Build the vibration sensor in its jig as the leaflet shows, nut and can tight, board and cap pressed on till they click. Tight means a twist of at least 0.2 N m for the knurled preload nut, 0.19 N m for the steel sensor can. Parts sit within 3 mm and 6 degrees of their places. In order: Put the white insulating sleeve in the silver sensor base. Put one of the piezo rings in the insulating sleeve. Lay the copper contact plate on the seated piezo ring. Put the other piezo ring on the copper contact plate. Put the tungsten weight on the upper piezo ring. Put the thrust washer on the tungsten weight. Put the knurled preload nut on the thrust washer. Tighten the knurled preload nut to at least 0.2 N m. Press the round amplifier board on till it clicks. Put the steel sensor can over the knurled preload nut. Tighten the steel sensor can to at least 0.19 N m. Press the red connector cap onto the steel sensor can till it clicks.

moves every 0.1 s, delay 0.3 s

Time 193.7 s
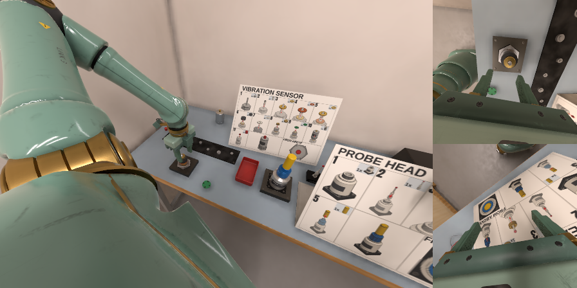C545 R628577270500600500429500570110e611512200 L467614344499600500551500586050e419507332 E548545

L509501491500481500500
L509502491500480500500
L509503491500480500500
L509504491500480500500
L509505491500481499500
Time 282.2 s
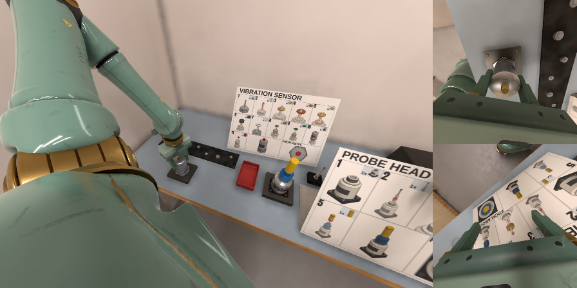C545 R628577270500600500429500570110e611512200 L461622341499600501569500572052e425504335 E548545

L500500500500500500500
hold
hold
hold
hold
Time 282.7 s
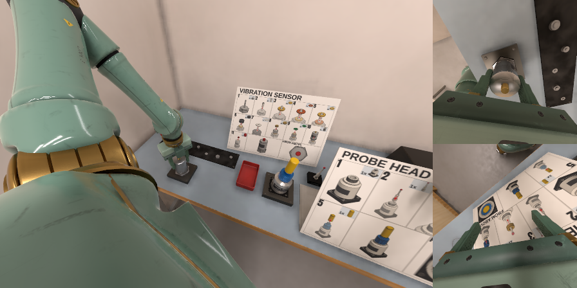C545 R628577270500600500429500570110e611512200 L461622341499600501579500562052e426504335 E548545

L500500499500499500515
hold
hold
L499499500
hold
hold
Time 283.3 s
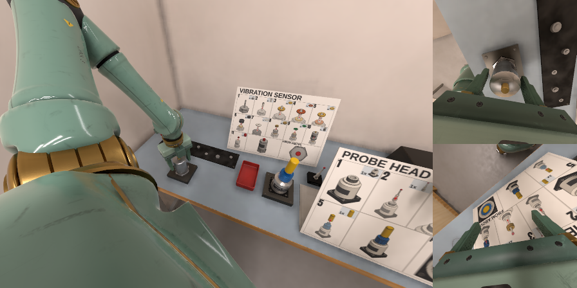C545 R628577270500600500429500570110e611512200 L461622341499600501577500564067e426504335 E548545

hold
L500498500500498500500
L500495499500495500500
L500491499500492500500
L500488499500489500500
L500484500500486500500
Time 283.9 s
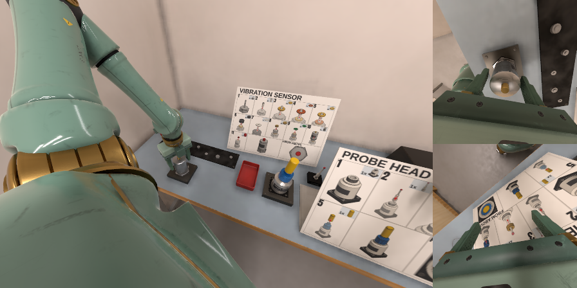C545 R628577270500600500429500570110e611512200 L461621341499600501576500565067e426504335 E548545

L501483500500484499500
L501483499500483499500
L500484499499485500500
L500486500499487500500
L500488500500489500500
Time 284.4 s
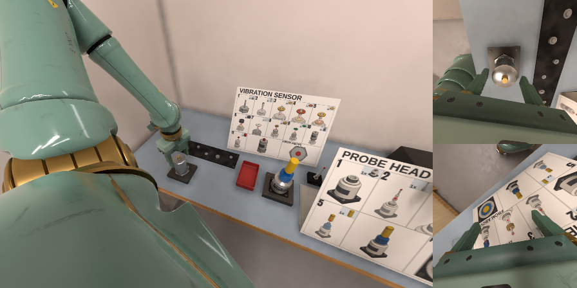C545 R628577270500600500429500570110e611512200 L461614341499600501558500581067e427497331 E548545

L500490499500491500500
L500493499500493500500e493498494
L499495499500495500500e489502496
Le490503497
L499499500
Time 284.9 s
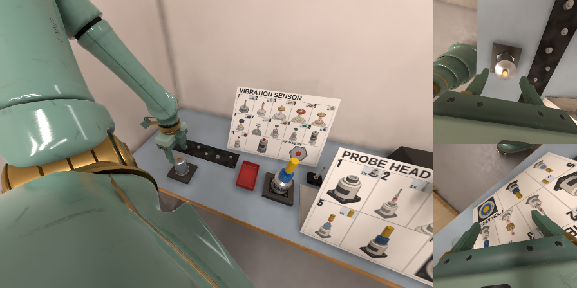C545 R628577270500600500429500570110e611512200 L461607341499600500540500592067e428490326 E548545

hold
L500499500500500500500
hold
L499499500500499500469
L499500501500497500500
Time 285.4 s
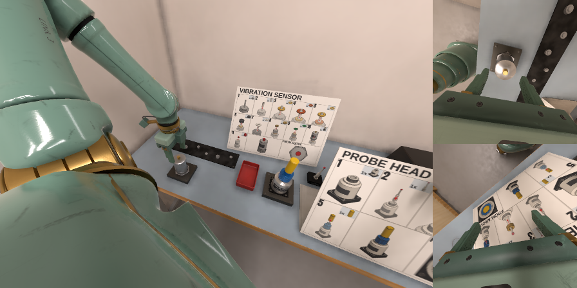C545 R628577270500600500429500570110e611512200 L461606340499600500537500593067e425491324 E548545

L499500503500495500500
L497500505500491499500
L495500507500488499500
L494500509500485499500
L495500510500482499500
L495499510500481499500
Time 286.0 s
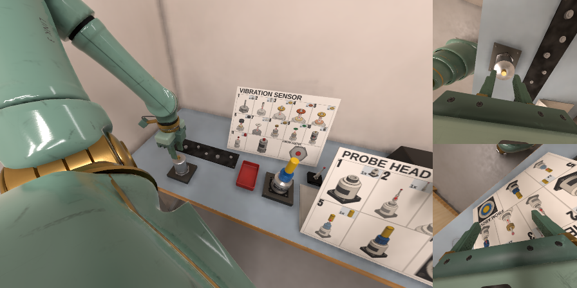C545 R628577270500600500429500570110e611512200 L461606342500600500529500596036e425491324 E548545

L495499511500481500500
L495500511501481500500
L495500511501482499500
L495499511500481499500
L494499511500481499500
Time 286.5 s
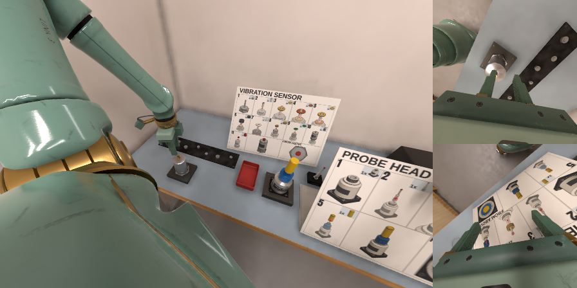C545 R628577270500600500429500570110e611512200 L458606347501600500498500600036e425491324 E548545

L494499510500481500500
L493499511500481500500
L494499511501482499500
L494500511501482499500e504499502
L493500511500481499500e506499503
